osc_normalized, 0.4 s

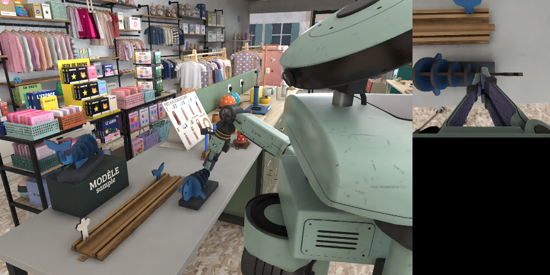R 431 -585 111, 37 -12 -92, -31 -95 0, 0. Base. Camera 305 430 586, 12 -94 -33, -99 -13 -1

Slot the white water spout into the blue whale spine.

[0.052, 0.057, 0.175, 0.001, 0.000, -0.048, 0.60, 0.000, 0.000, 0.000]
